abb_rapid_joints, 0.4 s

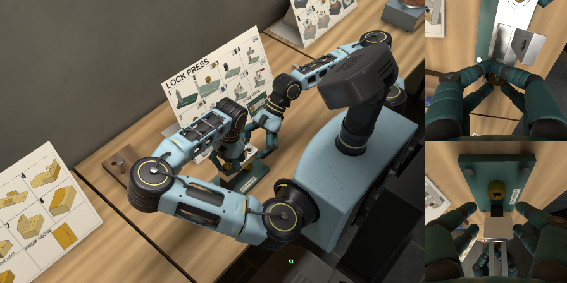R joints 79 62 -95 132 94 -46 -117, 345 -49 93, 0 64 -77, -100 0 0, 51, tips 19 -33 131, 19 34 131, -19 34 131, -19 -34 131. L joints 106 35 -102 125 99 -81 101, 344 73 132, 1 1 -100, -98 -22 -1, 0, tips 20 -2 125, 19 -12 130, -19 -11 130, -19 14 131. Torso joints 651. Base. Camera -129 648 1156, 43 -46 -78, -73 -68 0
T_ROB_R: MoveAbsJ [79.4,62.5,-95.2,132.4,93.6,-45.7,-117.2], vmax, fine, tool0;
T_ROB_R: g_MoveTo 51.2;
T_ROB_R: Set_thumb [18.6,-33.5,131.4];
T_ROB_R: Set_index [18.6,33.9,131.1];
T_ROB_R: Set_middle [-18.6,33.6,130.7];
T_ROB_R: Set_ring [-18.6,-34.0,130.9];
T_ROB_L: MoveAbsJ [106.3,35.0,-102.1,125.4,98.9,-80.6,100.7], vmax, fine, tool0;
T_ROB_L: g_MoveTo 0.0;
T_ROB_L: Set_thumb [19.6,-2.0,124.5];
T_ROB_L: Set_index [18.6,-11.8,130.3];
T_ROB_L: Set_middle [-18.6,-11.2,129.9];
T_ROB_L: Set_ring [-18.6,14.3,131.0];
Set_torso [650.6];
Set_base [0.0,0.0,0.0];

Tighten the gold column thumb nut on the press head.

T_ROB_R: MoveAbsJ [79.4,62.6,-95.1,132.5,93.7,-45.7,-117.2], vmax, fine, tool0;
T_ROB_R: g_MoveTo 51.5;
T_ROB_R: Set_thumb [18.6,-33.7,131.4];
T_ROB_R: Set_index [18.6,34.5,131.1];
T_ROB_R: Set_middle [-18.6,33.5,130.7];
T_ROB_R: Set_ring [-18.6,-34.1,130.8];
T_ROB_L: MoveAbsJ [105.6,34.6,-102.1,125.7,98.4,-80.7,94.7], vmax, fine, tool0;
T_ROB_L: Set_thumb [18.3,-4.3,124.0];
T_ROB_L: Set_index [18.6,11.5,117.8];
T_ROB_L: Set_middle [-18.6,11.0,118.2];
T_ROB_L: Set_ring [-18.6,-11.1,117.7];
Set_base [-0.1,-0.1,0.0];
